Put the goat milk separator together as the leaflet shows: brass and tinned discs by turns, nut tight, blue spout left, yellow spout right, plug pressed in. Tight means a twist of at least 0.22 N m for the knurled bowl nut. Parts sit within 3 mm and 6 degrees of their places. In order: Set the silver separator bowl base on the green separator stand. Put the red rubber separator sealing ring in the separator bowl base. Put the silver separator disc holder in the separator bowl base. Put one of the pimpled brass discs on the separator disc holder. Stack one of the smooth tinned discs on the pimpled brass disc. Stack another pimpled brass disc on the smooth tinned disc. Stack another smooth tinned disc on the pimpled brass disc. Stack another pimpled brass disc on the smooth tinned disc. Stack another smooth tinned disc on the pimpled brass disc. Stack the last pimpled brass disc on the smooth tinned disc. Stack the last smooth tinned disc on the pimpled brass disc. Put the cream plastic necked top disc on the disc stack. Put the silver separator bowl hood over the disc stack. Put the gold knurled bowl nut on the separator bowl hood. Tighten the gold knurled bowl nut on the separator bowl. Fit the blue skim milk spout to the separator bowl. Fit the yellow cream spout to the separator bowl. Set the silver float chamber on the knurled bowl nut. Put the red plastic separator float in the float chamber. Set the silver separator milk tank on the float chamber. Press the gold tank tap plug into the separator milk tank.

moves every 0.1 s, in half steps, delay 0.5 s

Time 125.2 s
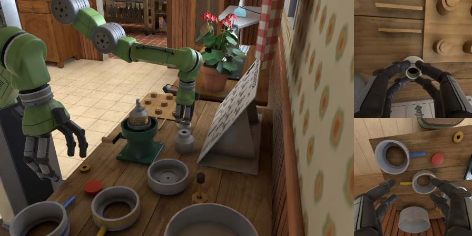C528 R437599379516598494537500593072t518456647i518544647m482544647r482456647e374577422 L509636496496599513529489595008t519511647i518488646m482489647r482512646e439560512

L481428477i500505498m500505498
L470414468497500500500t500494497i500506497m500507497r500493497
L464406462i500508497m500509497r500492497
L464406459496500501500t500493497m500509496r500492496e483480491
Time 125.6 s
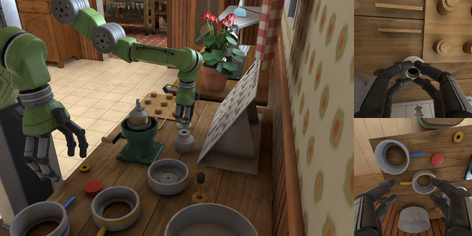C528 R437599379516598494537500593072t518456647i518544647m482544647r482456647e374577422 L508635496496599513529489595002t519509646i518491645m482492645r482509645e438560512

L464406459496500501500t499493497
L463406458496500501500
L460408455i500509496
L458412452496500501500
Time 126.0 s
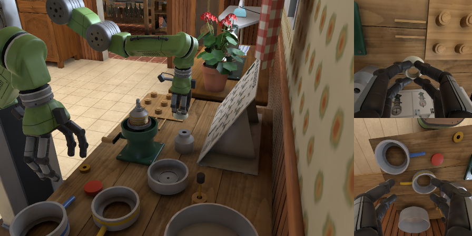C528 R437599379516598494537500593072t518456647i518544647m482544647r482456647e374577422 L503618490498599511528490595003t519509645i518490645m482491645r482509645e433557512

L452420446496500501500e483442488
L445426439496500501500
L438444432494500500500
L433466426493500501500
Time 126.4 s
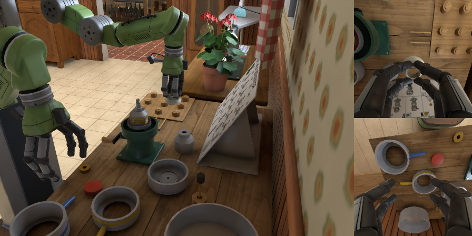C528 R437599379516598494537500593072t518456647i518544647m482544647r482456647e374577422 L495598480499600508528492596002t519508645i518490645m482492645r482509645e429551510

L432484424493500501500e478494482
L434494427493500501500
L452508446494500500500
L473518471
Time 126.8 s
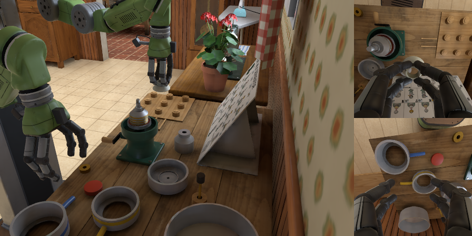C528 R437599379516598494537500593072t518456647i518544647m482544647r482456647e374576422 L485583467500600505528495596002t519508645i518491645m482492645r482509645e424541507

L488518490t499495498i500506498m500506498r500493498
Lt499496498i500504498m500504499r500495498
hold
hold
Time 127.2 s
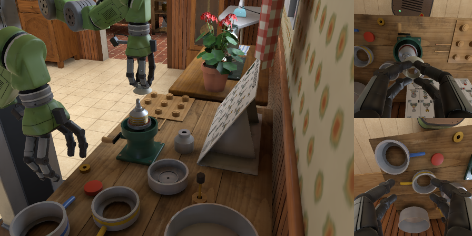C528 R437599378516598494537500593072t518456647i518544647m482544647r482456647e374576422 L472582453500600501528499596002t519508645i518491645m482492645r482509645e419540504

L499520501
L499542501497502500500
L499552501
L498552504
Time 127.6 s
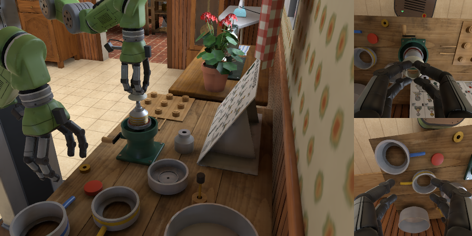C528 R437599379516598494537500593072t518456647i518544647m482544647r482456647e374576422 L471584451500600500528500596003t519509645i518490645m482491645r482509645e418542504

L498540504
L500524503
L499510501
hold
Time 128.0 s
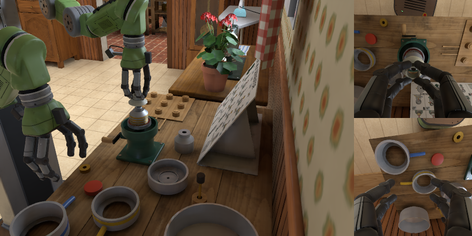C528 R437599379516598494537500593072t518456647i518544647m482544647r482456647e374576422 L471593451500600499529501596003t519509645i518490645m482491645r482509645e418546505

hold
hold
Lt499497499i500504499m500504499r500496499
L499498501t500499500i500501500m500501500r500499500
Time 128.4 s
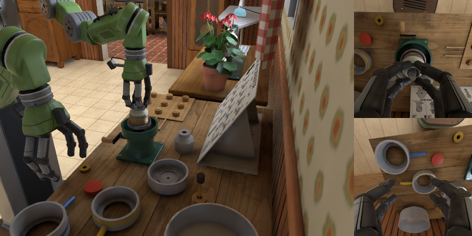C528 R437599379516598494537500593072t518456647i518544647m482544647r482456647e374576422 L471598451500600499529501596003t519509645i518490645m482491645r482509645e417549506

Lt500501500i500499500m500499500r500501500
L501496501t500501500i500499500m500499500r500501500
L516486499499502499500t500502500i500498500m500498500r500502500
L535478497499504496500t500503500i500497500m500497500r500503500
L564484492497508491500t500507500i500493500m500493500r500507500
L589496490496512487500t499514500i500486500m500487500r500513500
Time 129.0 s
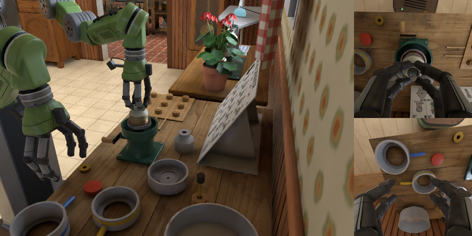C528 R437599379516598494537500593072t518456647i518544647m482544647r482456647e374576422 L471598451500600499529501596005t519510646i518489645m482491646r482510646e417549506

L609510491493516484500t498519499i500482499m500483500r500517501
L603528502493516484500t499519500i500480500m500481501r500519501
L583548518492516483500t500517501i500482501m500480501r500520501
L561564533492518480500t500512501i500488501m500484501r500516501
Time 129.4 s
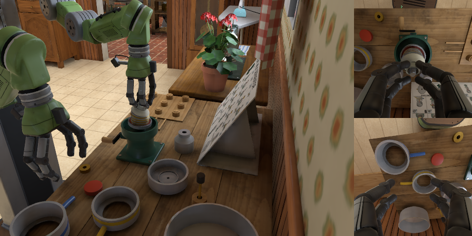C528 R437598379517598494537500593072t518456647i518544647m482544647r482456647e374576422 L477595450502600498532501595019t520516647i518481646m482487646r482513645e421548503

L543574542492518480500r500510500
L530576543492514483500
L517564530495508489500i500499500
L509546516497504494500
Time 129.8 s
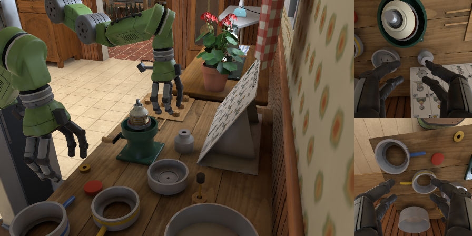C528 R438599378516598494537500593072t518456647i518544647m482544647r482456647e374576422 L499601450512599493542501591059t518537646i518462646m482467647r482534647e431551500

L503526506
hold
L496500501
hold
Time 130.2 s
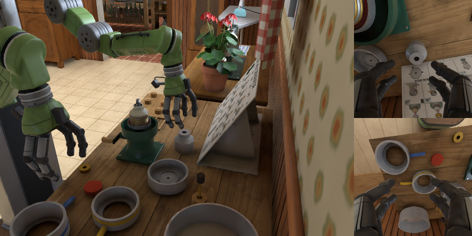C528 R437598379517598494537500593072t518456647i518544647m482544647r482456647e374576422 L507617457521597487552500586072t518544647i518456647m482457647r482544647e429559506

hold
hold
L499522501
L499546501
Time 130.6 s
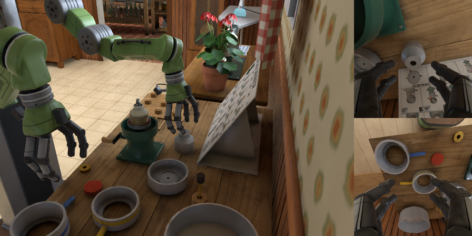C528 R437599378516598494537500593072t518456647i518544647m482544647r482456647e374576422 L508619458522597486552500585072t518544647i518456647m482457647r482544647e428560507

L499560501
L499558501
L497550503
L499536501
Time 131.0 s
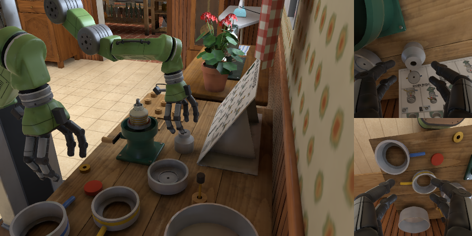C528 R437599379516598494537500593072t518456647i518544647m482544647r482456647e374576422 L507622458521597487552500585072t518544647i518456647m482457647r482544647e428561507

L499520501
hold
hold
L499496501499500499500
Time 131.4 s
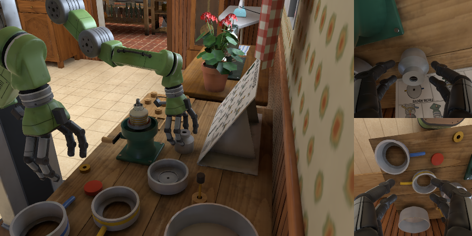C528 R437599379516598494537500593072t518456647i518544647m482544647r482456647e374576422 L507634458521597487552500585072t518544647i518456647m482457647r482544647e429563507

hold
hold
Lt500498500i500503500m500502500r500497500
Lt500492500i500508500m500508500r500492500
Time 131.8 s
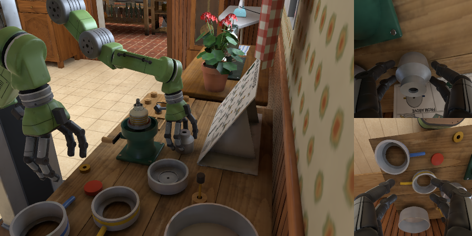C528 R437599379516598494537500593072t518456647i518544647m482544647r482456647e374576422 L507636458522597486552500585072t518544647i518456647m482457647r482544647e429564506

Lt500488500i500512500m500512500r500488500
Lt500488500i500511500m500511500r500489500
Lt500498499i500504499m500504499r500496499
Lt500493498i500512498m500510497r500490498
L499500501t500488497i500520495m500519495r500482496
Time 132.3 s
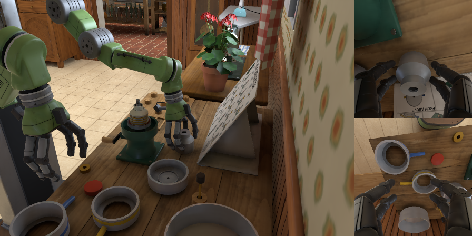C528 R437599379516598494537500593072t518456647i518544647m482544647r482456647e374576422 L507635458522596486552500585067t518542647i518459647m482459647r482541647e428564507

Lt500486497r500481496
L499494501t500487497i500519496
L499474501
L494448500e494500503
L484422498
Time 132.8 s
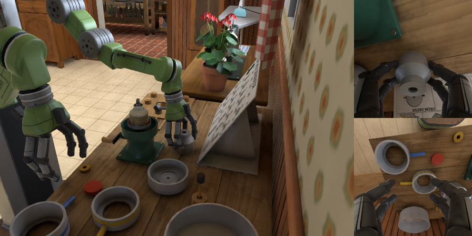C528 R437599379516598494537500593072t518456647i518544647m482544647r482456647e374576422 L507636458522597486552500585056t518536647i518464646m482466646r482535646e428564507

L475406496
L466400496
L462400495
L461400493
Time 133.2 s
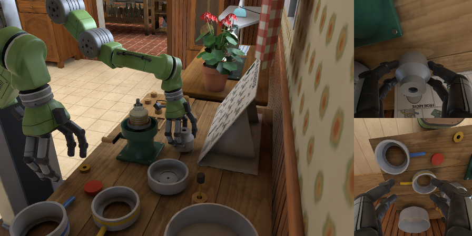C528 R437599379516598494537500593072t518456647i518544647m482544647r482456647e374576422 L507629458522596486552500585055t518535646i518465646m482466646r482535646e427564507

L458400493
L455402493
L449404493
L439414491
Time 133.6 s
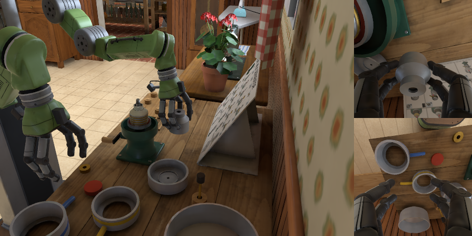C528 R437599379516598494537500593072t518456647i518544647m482544647r482456647e374576422 L501610457523596486552500585055t518535646i518465646m482466646r482535646e423561509

L427428489
L416454486
L416482486
L438508490
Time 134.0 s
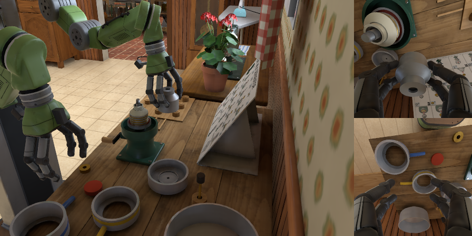C528 R437599379516598494537500593072t518456647i518544647m482544647r482456647e374576422 L491590455523596486552500585055t518535646i518465646m482466646r482535646e419555509

L465520495
L486516500
hold
hold
